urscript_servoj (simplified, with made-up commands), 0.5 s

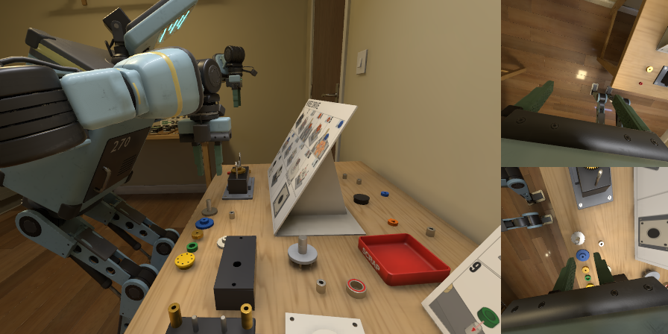R joints 124 54 -80 123 -84 99 -21, 437 -232 123, 0 0 -100, 100 0 0, 34. L joints 136 66 -74 109 105 -115 47, 448 363 247, 0 0 -100, 0 -100 0, 110. Torso joints 303. Base. Camera 570 -757 297, -6 95 -30, 100 5 -5
right: servoj([2.1637, 0.9445, -1.3970, 2.1396, -1.4711, 1.7193, -0.3706])
right: rq_move(176)
left: servoj([2.3814, 1.1504, -1.2853, 1.8953, 1.8332, -1.9987, 0.8153])
left: rq_move(0)
set_torso([0.303])
set_base([0.000, 0.000, 0.0000])

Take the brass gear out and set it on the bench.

right: servoj([2.1853, 0.6365, -1.3968, 1.9627, -1.4748, 1.7380, -0.2369])
left: servoj([2.3763, 1.1524, -1.2875, 1.8978, 1.8304, -1.9937, 0.8142])
set_torso([0.305])
set_base([0.000, 0.000, -0.0006])
